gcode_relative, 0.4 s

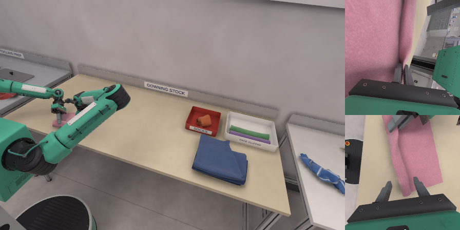R 526 -57 65, 8 28 -96, 95 28 16, 61. L 484 104 27, -67 -46 -59, -59 -17 79, 7. Base. Camera -225 -852 901, 76 18 -62, 28 -96 7

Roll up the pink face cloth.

T1 G91 G1 X6.2 Y1.9 Z-15.1 A1.5 B-4.5 C-0.1 S56.5
T2 G91 G1 X0.0 Y0.0 Z0.0 A-0.1 B0.2 C0.0 S6.8
